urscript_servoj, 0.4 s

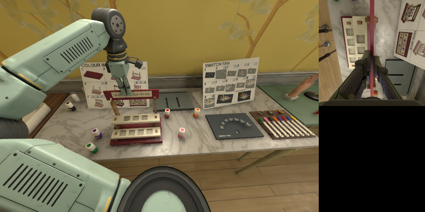R joints -84 113 67 104 62 105 53, 608 190 248, 0 2 -100, 99 15 0, 5. Torso joints 616. Base. Camera 237 7 547, 70 6 -72, 9 -100 0
servoj([-1.4686, 1.9665, 1.1705, 1.8165, 1.0856, 1.8389, 0.9279])
rq_move(245)
set_torso([0.616])
set_base([0.000, 0.000, 0.0000])

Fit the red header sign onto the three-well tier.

servoj([-1.4723, 1.9538, 1.1822, 1.8349, 1.0971, 1.8247, 0.9229])
rq_move(255)
set_base([0.000, 0.000, 0.0001])
